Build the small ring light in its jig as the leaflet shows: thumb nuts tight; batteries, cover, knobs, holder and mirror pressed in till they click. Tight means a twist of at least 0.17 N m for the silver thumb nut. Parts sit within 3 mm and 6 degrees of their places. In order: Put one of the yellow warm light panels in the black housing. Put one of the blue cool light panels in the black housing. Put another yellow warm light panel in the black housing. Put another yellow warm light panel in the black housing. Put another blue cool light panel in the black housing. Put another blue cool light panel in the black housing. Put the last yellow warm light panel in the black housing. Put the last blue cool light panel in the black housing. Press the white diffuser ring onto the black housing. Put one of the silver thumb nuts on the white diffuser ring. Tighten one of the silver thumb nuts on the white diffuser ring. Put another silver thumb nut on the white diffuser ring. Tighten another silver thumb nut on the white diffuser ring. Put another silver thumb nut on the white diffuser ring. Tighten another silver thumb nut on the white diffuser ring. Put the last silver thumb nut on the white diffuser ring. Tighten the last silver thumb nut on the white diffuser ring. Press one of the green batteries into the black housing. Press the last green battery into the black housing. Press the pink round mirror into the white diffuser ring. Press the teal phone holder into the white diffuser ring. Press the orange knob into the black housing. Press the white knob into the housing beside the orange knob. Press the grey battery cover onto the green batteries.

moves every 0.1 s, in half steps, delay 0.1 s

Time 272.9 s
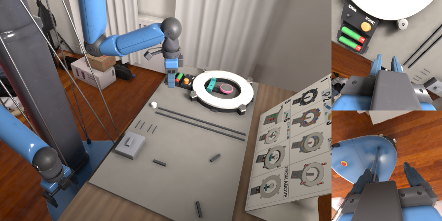C544 R406713356500600500453500412094e355598381 L508640441504600500500500400029e432608461

L430512425500514506500
L437526435501514507500
L460534458500510506500
L482536481500506503500
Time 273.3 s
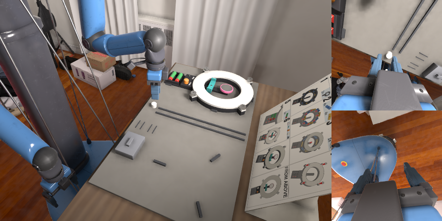C544 R406713356500600500453500412094e355598381 L492643425501600501489501401029e428607468

L496524493
hold
hold
L500500500
L500502500499500501506
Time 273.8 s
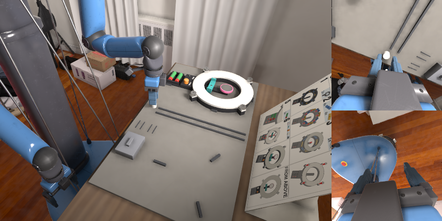C544 R406713356500600500453500412094e355598381 L490648423500600501487501401029e428606470

L499514501
L499524501
L500526500
L501522499500500500497
